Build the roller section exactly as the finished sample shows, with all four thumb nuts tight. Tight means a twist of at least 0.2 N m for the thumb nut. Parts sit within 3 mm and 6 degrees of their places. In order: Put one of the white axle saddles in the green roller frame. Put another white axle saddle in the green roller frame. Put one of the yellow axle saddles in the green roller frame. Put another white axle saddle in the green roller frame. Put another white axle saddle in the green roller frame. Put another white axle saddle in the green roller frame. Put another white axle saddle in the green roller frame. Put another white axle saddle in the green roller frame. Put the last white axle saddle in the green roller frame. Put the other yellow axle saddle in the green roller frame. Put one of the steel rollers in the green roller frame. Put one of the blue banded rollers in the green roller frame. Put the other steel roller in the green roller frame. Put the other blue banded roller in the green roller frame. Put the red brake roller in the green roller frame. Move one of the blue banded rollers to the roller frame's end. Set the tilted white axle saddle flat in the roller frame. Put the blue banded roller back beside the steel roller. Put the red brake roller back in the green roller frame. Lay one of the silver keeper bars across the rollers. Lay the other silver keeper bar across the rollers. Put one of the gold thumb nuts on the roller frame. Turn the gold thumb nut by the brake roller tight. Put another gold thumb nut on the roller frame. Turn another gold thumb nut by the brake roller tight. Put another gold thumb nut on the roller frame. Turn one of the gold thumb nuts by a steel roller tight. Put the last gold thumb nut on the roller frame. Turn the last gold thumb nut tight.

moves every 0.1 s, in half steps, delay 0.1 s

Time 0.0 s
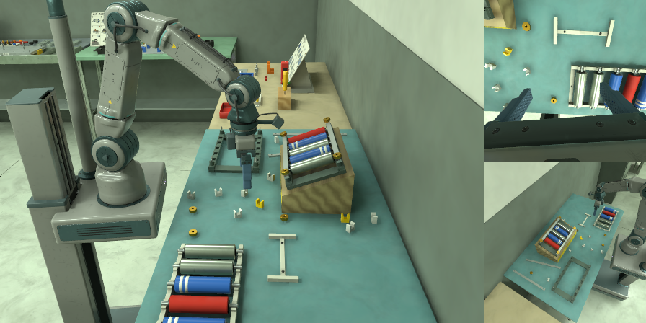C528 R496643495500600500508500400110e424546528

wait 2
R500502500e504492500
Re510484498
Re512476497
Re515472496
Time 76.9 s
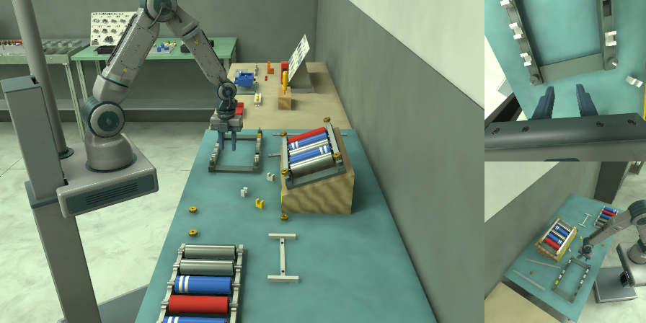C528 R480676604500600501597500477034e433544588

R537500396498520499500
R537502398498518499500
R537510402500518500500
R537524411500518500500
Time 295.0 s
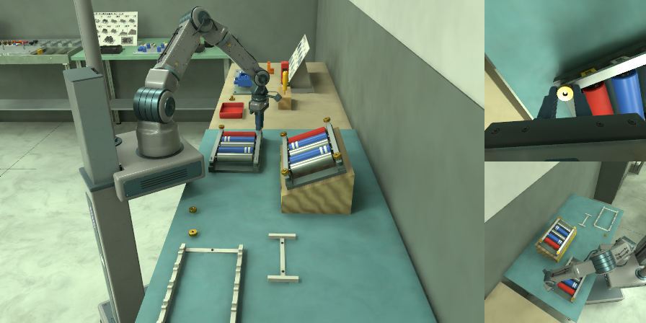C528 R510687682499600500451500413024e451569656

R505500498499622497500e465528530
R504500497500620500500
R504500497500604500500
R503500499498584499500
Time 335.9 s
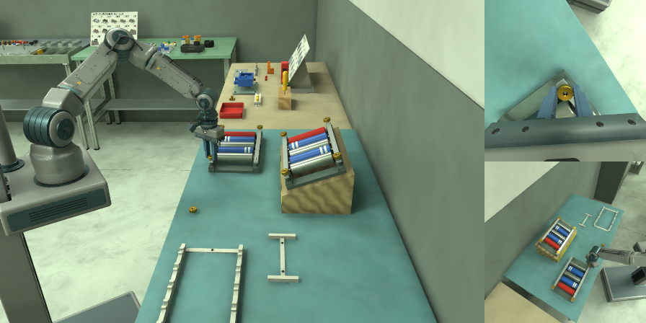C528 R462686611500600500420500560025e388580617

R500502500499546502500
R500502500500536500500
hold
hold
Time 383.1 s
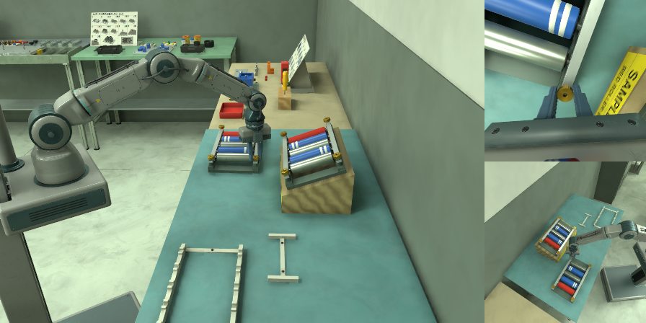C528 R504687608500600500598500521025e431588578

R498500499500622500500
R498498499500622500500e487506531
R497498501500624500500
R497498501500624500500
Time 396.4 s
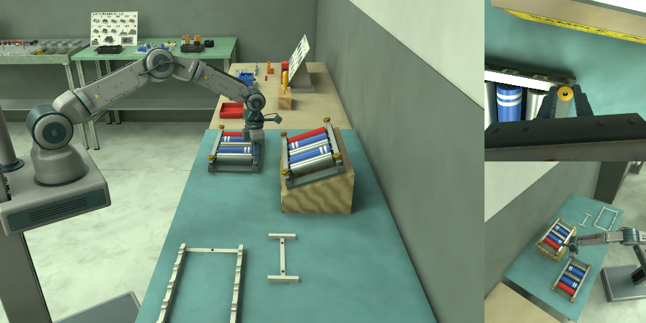C528 R504687607500600500509500400025e427590588

R497500501500620500500
R502500501500622500500
R502500501500624500500
R500500500500622500500
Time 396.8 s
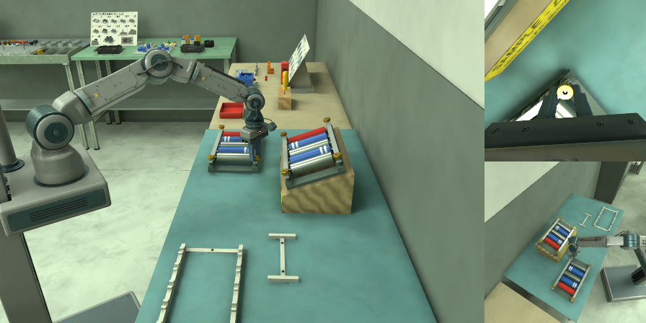C528 R503687608500600500428500430025e424593593

R500500500500622500500e489518523
R500500496500622500500
R499500497500624500500
R497500496500624500500
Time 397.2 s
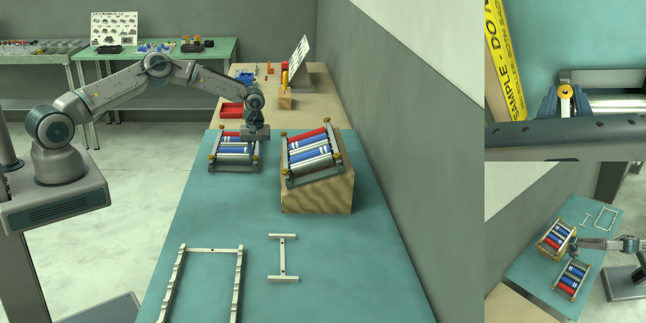C528 R504687608500600500401500512026e422596597

R496502498500622500500
R496502500500620500500
R496502503499604502500
R498502504499584502500e494520513
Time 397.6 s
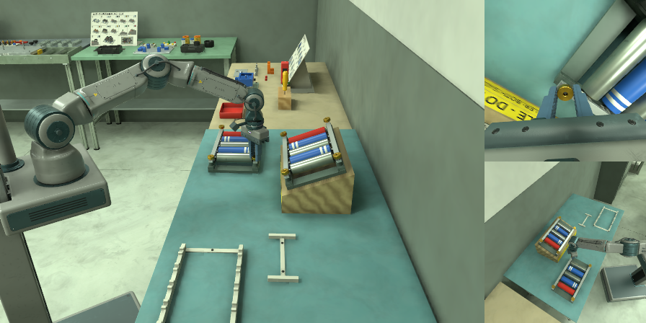C528 R504687607500600500447500585025e421599600

R498500504500566500500
R498500504500550500500
R498500504500528500500
hold
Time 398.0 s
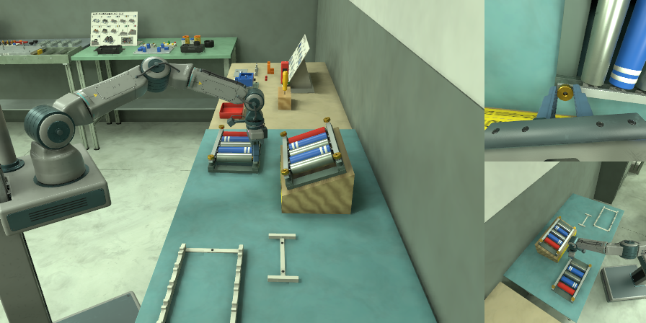C528 R504687607500600500487500599025e420601602

hold
R498500504500500500514
hold
hold
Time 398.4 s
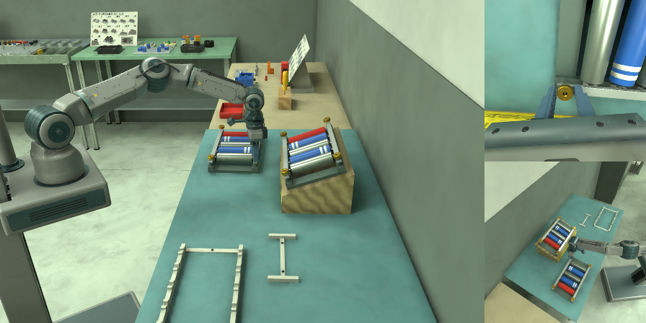C528 R504687608500600500490500599038e420602602

hold
R502496496
R500474496502496501500
R498446499500490500500
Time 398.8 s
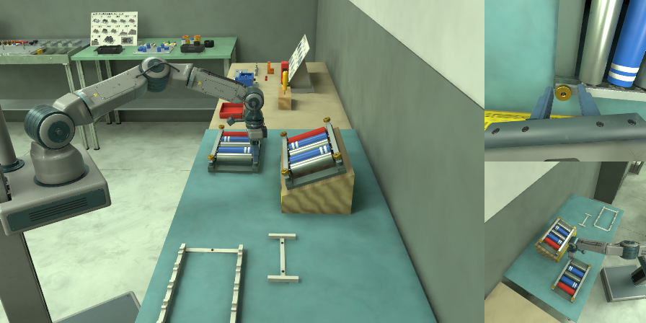C528 R504686608500600500489500599038e420601602

R495420497500472500500
R488408497500452500540
R479402492500440500540
R466406488500436500540e463426498
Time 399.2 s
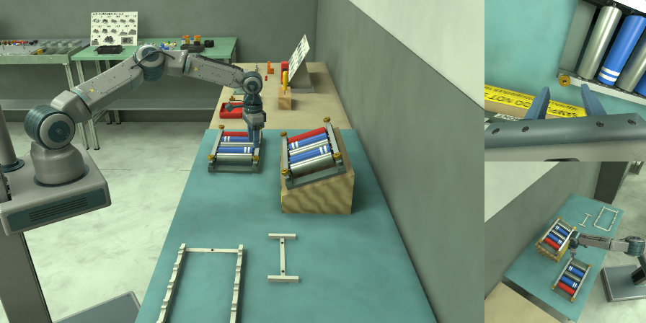C528 R502669607500600500464500593065e417591601

R449426477500438500500
R435452468499442502500
R438478468499456502500
R451496474500470500500
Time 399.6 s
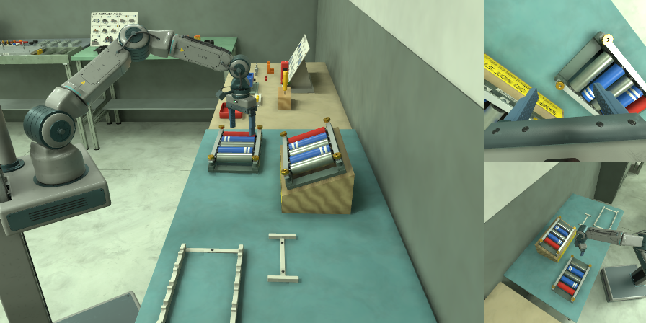C528 R491655602500600500428500569090e407574600

R472504484500484500500
hold
hold
hold
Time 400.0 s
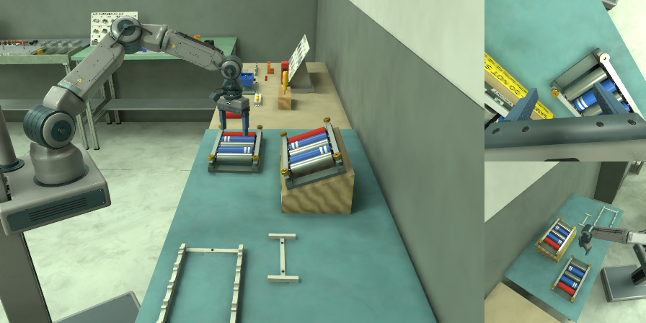C528 R486655599500600500421500561090e402568600

hold
hold
R500500500
hold
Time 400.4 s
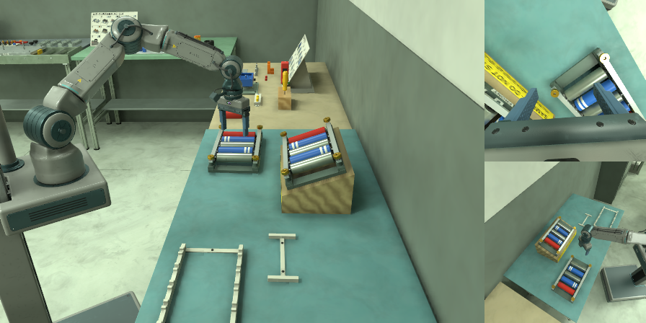C528 R486655599500600500421500562090e402568600

hold
hold
hold
hold
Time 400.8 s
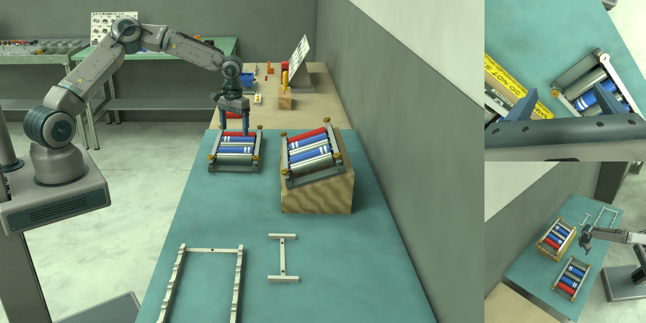C528 R486655599500600500421500562090e402568600

done
